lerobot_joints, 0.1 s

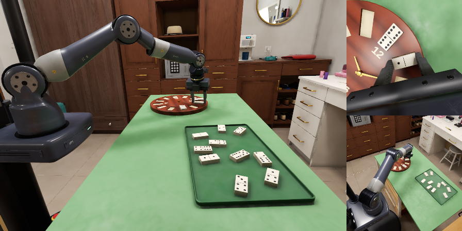R joints -31 71 35 11 63 -47, 635 392 38, 8 25 -97, 96 -28 1, 53. Torso joints 505. Base. Camera 583 -564 316, -9 93 -35, 100 8 -4
{"j1.pos": -31.1, "j2.pos": 71.0, "j3.pos": 35.2, "j4.pos": 10.9, "j5.pos": 62.5, "j6.pos": -46.7, "grip.pos": 48, "t1.pos": 505.0, "forward.pos": 0.0, "left.pos": 0.0, "turn_left.pos": 0.0}

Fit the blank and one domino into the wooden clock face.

{"j1.pos": -31.0, "j2.pos": 71.4, "j3.pos": 34.4, "j4.pos": 11.1, "j5.pos": 63.4, "j6.pos": -46.7, "grip.pos": 39, "t1.pos": 505.0, "forward.pos": 0.0, "left.pos": -0.1, "turn_left.pos": 0.0}
